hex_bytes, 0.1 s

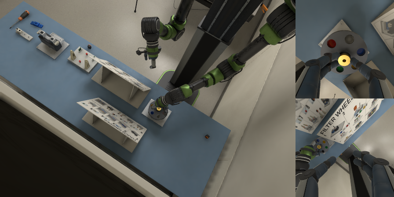R 115 940 564, 0 100 0, -30 0 95, 41, tips 0 -30 145, 12 29 147, -12 29 147. L 211 1215 373, 0 100 -1, -99 0 -17, 25, tips 0 22 146, 12 -20 146, -12 -21 146. Base. Camera 1328, 10 93 34, 99 -11 0

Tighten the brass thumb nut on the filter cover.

800800800800800800AB180080080080080080080080080080080080080080087FD5E80084480280080E80080080C800800800800
